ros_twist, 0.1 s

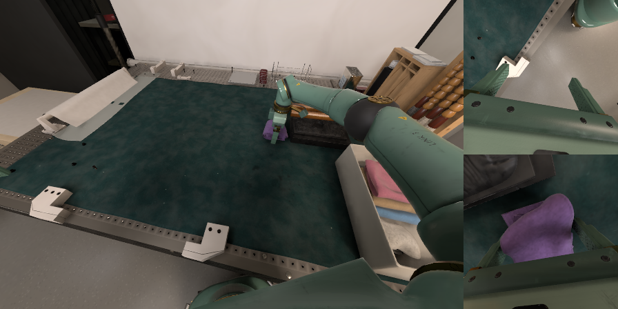R 651 -331 814, 0 0 -100, -87 49 0, 108. L 386 393 1033, 5 0 -100, -100 -1 -5, 106. Base. Camera 174 -17 1290, 63 -15 -76, -22 -97 0

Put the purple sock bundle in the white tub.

right_twist: {linear: {x: 0.000, y: 0.000, z: 0.000}, angular: {x: 0.00, y: 0.00, z: 0.00}}
right_gripper: {position: 0.102}
left_twist: {linear: {x: 0.000, y: 0.000, z: 0.000}, angular: {x: 0.00, y: 0.00, z: 0.00}}
left_gripper: {position: 0.106}
cmd_vel: {linear: {x: 0.000, y: 0.000}, angular: {z: 0.00}}
